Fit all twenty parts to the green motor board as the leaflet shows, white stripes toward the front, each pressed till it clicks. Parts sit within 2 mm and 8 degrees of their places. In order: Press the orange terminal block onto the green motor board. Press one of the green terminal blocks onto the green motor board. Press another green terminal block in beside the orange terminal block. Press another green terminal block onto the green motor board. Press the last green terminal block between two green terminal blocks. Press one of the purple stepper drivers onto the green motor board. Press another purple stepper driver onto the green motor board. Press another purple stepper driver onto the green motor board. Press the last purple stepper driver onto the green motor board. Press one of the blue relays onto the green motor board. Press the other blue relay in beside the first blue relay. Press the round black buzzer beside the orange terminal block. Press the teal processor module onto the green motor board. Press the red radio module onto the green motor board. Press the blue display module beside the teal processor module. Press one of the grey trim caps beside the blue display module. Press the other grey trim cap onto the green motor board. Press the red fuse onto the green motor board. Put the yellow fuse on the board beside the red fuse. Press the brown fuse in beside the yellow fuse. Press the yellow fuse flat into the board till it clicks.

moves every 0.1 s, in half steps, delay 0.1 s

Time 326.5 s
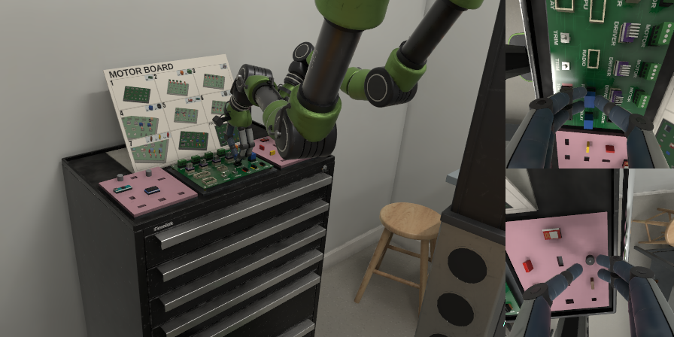C525 R531636609502600501577498564020t500481645i512518647m488518646e589580546 L493637560503600497438504578010t500514644i512487646m488487646e527583465

L499498496
hold
hold
R501498496
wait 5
R499504498 L499498496500504500500
R499512498 L499500496500506500500
R499518498
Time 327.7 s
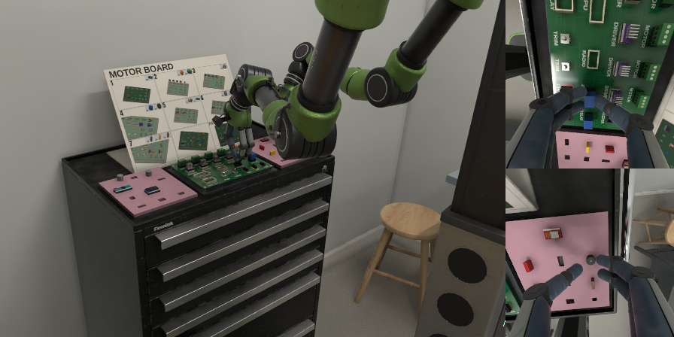C525 R531636609502600501577498564020t500481645i512518647m488518646e589580546 L493637560503600497438504579010t500514644i512487646m488487646e527583464

R501522496 L501502496
R501520496 L501504497502502499500
R501518496t500504500i500496500m500496500 L501506497
R501514497i500495500 L501508497
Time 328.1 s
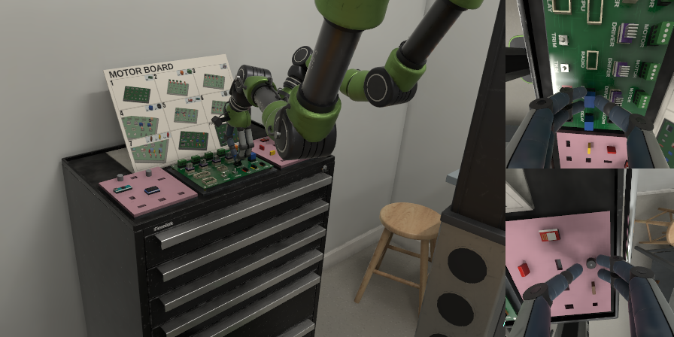C525 R531640609502600501577498564020t500481645i512518647m488518646e589580546 L492637560503600497440504580010t500514644i512487646m488487646e526583464

R501508497t500504500i500495500m500495500 L501510497
R499504498t500504500i500495500m500495500 L501514497
Rt500504500i500495500m500495500 L499518498
R499500498t500504500i500495500m500495500
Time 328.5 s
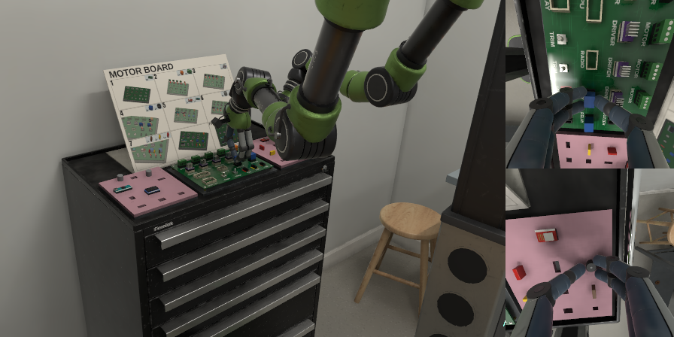C525 R531641609502600501577498564010t500486645i512512647m488513646e589580546 L492638560503600497441504580009t500514644i512487646m488487646e526583464

Rt500501500i500499500m500499500
Rt500505498i500496498m500496498
Rt500510495i500492496m500493496
Rt500513494i500490495m500491496
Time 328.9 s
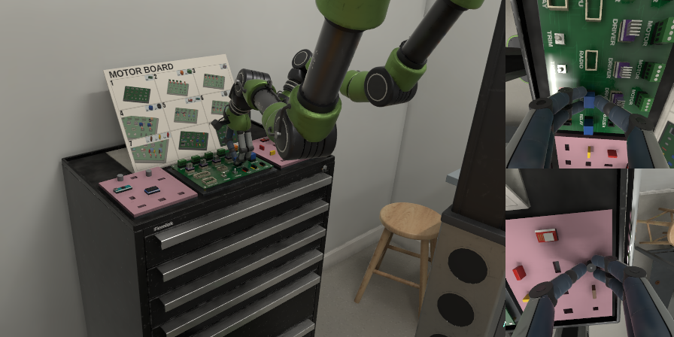C525 R531641609502600501577498564007t500487646i512511647m488512647e589580546 L492639560503600497441504580009t500513644i512487646m488487646e526583464

hold
Ri500490496m500491497
hold
Rt500511496i500491497 Lt500493498i500507497m500507498
R501490497 L501502497t500498499i500503499m500502499
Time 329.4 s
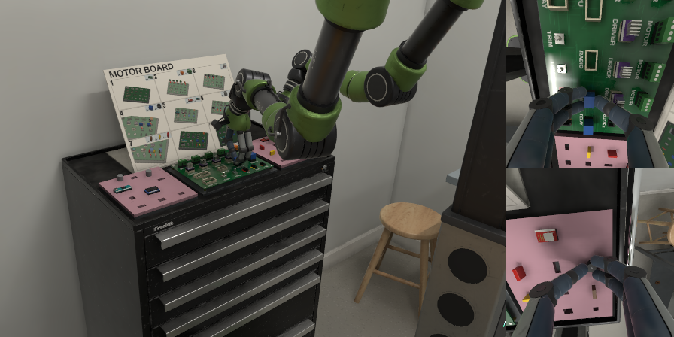C525 R531641609502600501577498564004t500489645i512510646m488510646e589580546 L492639560503600497441504580009t500513644i512487646m488487645e526583464

R499478498t500510496m500492497 L501496497t500501500i500499500m500499500
R493458492t500509496 L501490497t500502500i500498500m500498500
R483440481 L499480498t500502500i500498500m500498500
R456438454i500492496m500493497 L494462494500496500500
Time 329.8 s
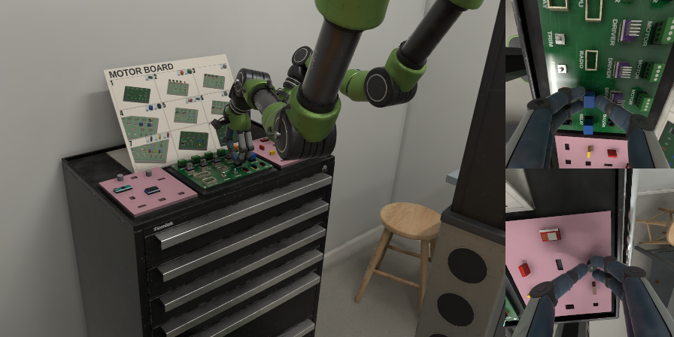C525 R531638609502600501577498564004t500489645i512510647m488510646e589580546 L492639560503600497441504580014t500516644i512485646m488485646e526583464

R428446426 L485450488500490500500t500504500i500496500m500496500
R399464399 L463450473501476502500t500514501i500486500m500487500
R382478384 L439458460503460503500t500521502i500479501m500479501
R375492378 L416472447503444503500t500518501
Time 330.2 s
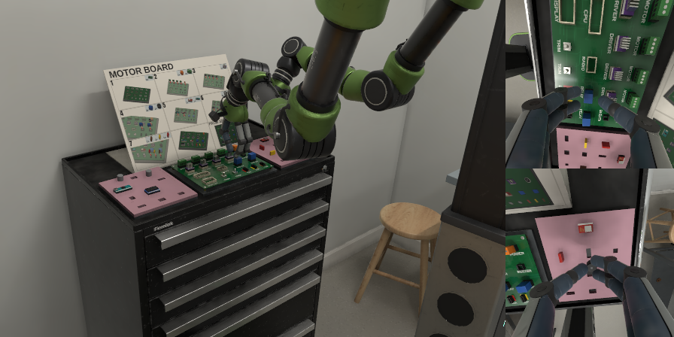C525 R517630596502600501577497564004t500489645i512510646m488510646e585581540 L488631557502600498433503574038t500528645i512473646m488473646e526583463

R378502379 L398484438504434505500
R396514394 L390492432502428506500
R418524416 L387494429503424508500m500498500
R449532446 L387494429503424508500
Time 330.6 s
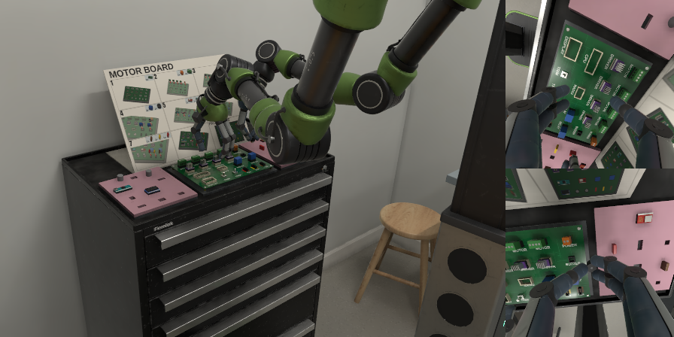C525 R500631580503600501577497564004t500489645i512510646m488510646e580581536 L473629549501600500413501549058t500539645i512463647m488463647e523584462

R475534471 L387496429501422510500i500499500
R491528486 L387496429499422509500
L387496429499424509500
L387494429499424509500
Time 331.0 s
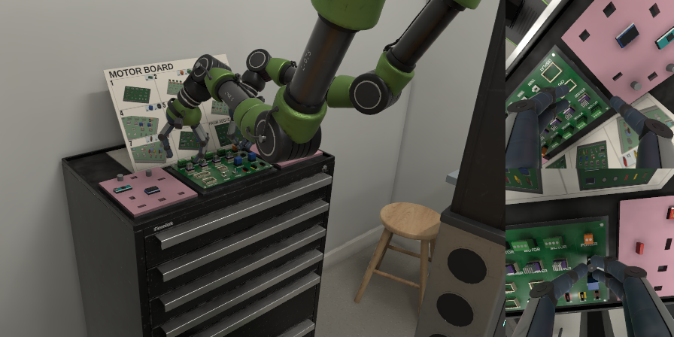C525 R496636576502600501577497564004t500489645i512510646m488510646e577580534 L455629538497600501400497508059t500539645i512462647m488462647e518583461

L387496429499424509500
L387496429497424510500
L390496432496426508500
L402496439496434506500
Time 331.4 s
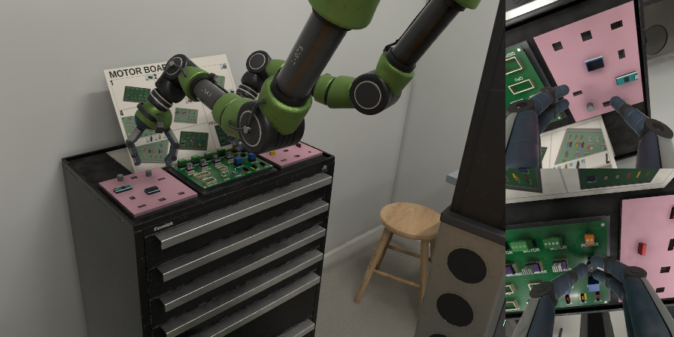C525 R495637575502600501577498564004t500489645i512510646m488510646e577580534 L434629526493600497408492463059t500539645i512462647m488462647e508578466

L416494449496444506500
L438496460496458506500
L458496470497470503500
L476496481
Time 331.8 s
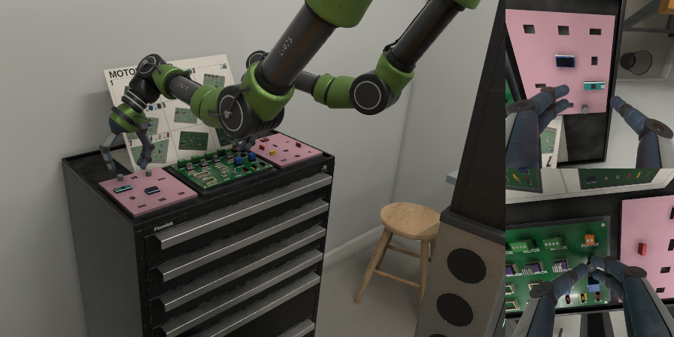C525 R495637575502600501577498564004t500489645i512510646m488510646e577580534 L423628520492599494420490441059t500539645i512462647m488462647e501573469

L490496491
hold
hold
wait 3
R503498501 L504498501
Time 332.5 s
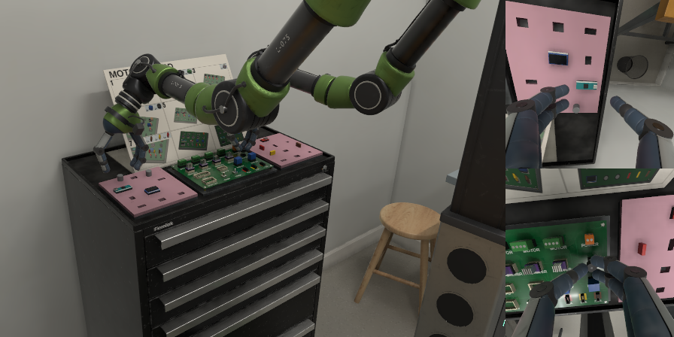C525 R495637575502600501577498564004t500489645i512510646m488510646e577580534 L421628519492599493423489437059t500539645i512462647m488462647e498571470

hold
hold
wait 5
Lt500502501i500498501m500498501
Lt500511502i500489502m500489502
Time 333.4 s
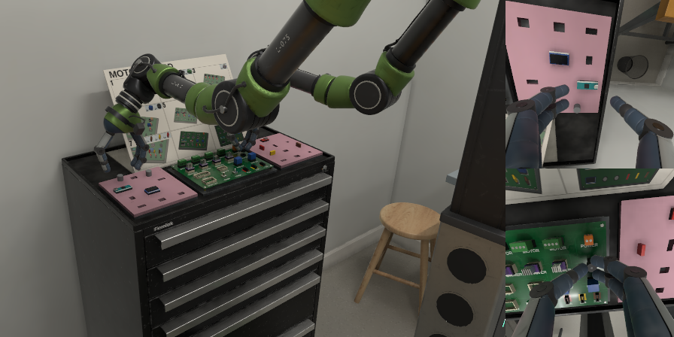C525 R495637576502600501577498564004t500489645i512510646m488510646e577580534 L421628519492599493423489437060t500539646i512462647m488462647e498571470

Lt500522503i500478502m500481502
Lt500529500i500470499m500471500
Lt500525498i500478499m500474498
Lt500515497i500485497
